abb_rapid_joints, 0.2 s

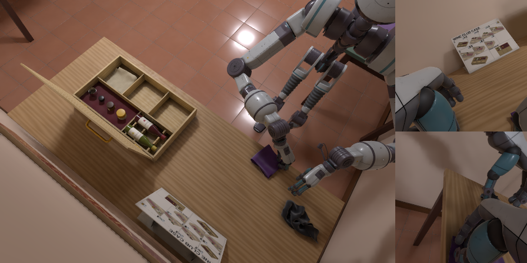R joints 67 27 -58 103 54 -64 -5, 656 84 841, 2 4 -100, 43 90 4, 6, tips 22 48 152, 30 74 154, 6 75 154. L joints 58 51 -45 113 29 -52 51, 760 191 929, 28 -21 -93, -94 10 -31, 70, tips 21 -13 153, 30 -103 155, 5 -103 155. Torso joints 481. Base. Camera 1336 -141 2197, -37 -17 -91, -58 81 8
T_ROB_R: MoveAbsJ [66.5,26.7,-58.4,102.9,54.2,-63.8,-5.0], vmax, fine, tool0;
T_ROB_R: g_MoveTo 6.4;
T_ROB_R: Set_thumb [21.7,47.5,151.5];
T_ROB_R: Set_index [30.1,73.6,153.6];
T_ROB_R: Set_middle [5.9,75.0,154.0];
T_ROB_L: MoveAbsJ [58.5,51.1,-45.1,113.2,28.6,-52.2,51.1], vmax, fine, tool0;
T_ROB_L: g_MoveTo 69.9;
T_ROB_L: Set_thumb [21.1,-12.8,153.2];
T_ROB_L: Set_index [29.9,-103.2,154.9];
T_ROB_L: Set_middle [5.5,-103.0,154.5];
Set_torso [480.5];
Set_base [0.0,0.0,0.0];

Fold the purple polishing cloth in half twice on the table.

T_ROB_R: MoveAbsJ [66.9,26.7,-58.2,103.6,54.3,-64.5,-4.5], vmax, fine, tool0;
T_ROB_R: g_MoveTo 0.0;
T_ROB_R: Set_thumb [23.7,64.3,146.0];
T_ROB_R: Set_index [29.5,62.3,150.0];
T_ROB_R: Set_middle [5.9,69.4,151.9];
T_ROB_L: MoveAbsJ [58.4,51.2,-45.1,113.2,28.6,-52.1,51.1], vmax, fine, tool0;
T_ROB_L: g_MoveTo 70.0;
T_ROB_L: Set_thumb [21.2,-12.6,153.2];
T_ROB_L: Set_index [29.9,-103.4,154.9];
T_ROB_L: Set_middle [5.5,-102.8,154.6];
